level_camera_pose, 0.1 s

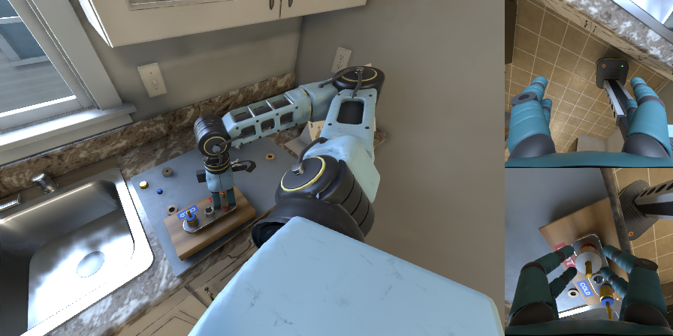R -81 464 315, 0 100 0, 23 0 -97, 39, tips 19 -28 130, 19 27 131, -19 26 131, -19 -26 131. L -411 234 -230, 0 100 0, 45 0 89, 112, tips 19 66 131, 19 -66 131, -19 -66 131, -19 66 131. Base. Head -63 47. Camera 564, 0 73 68, 100 0 0
R480616329500600500523500403039t500500500i500500500m500500500r500500500 L397559192500600500545500589112t500500500i500500500m500500500r500500500 B500500500 E500500

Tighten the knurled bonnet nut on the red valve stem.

R480616329500600500578500437038i500501500m500501500r500499500 L397559193
